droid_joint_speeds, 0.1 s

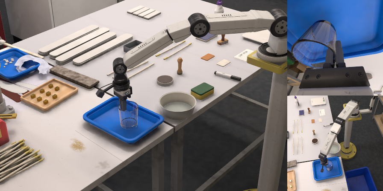R joints 40 82 39 3 60 -31, 594 -393 74, 1 4 -100, -17 -98 -5, 3. Camera 1726 822 1160, -61 -59 -53, -68 73 -2

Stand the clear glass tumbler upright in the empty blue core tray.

[0.00, 0.00, 0.00, 0.00, 0.00, 0.00, 1.00]
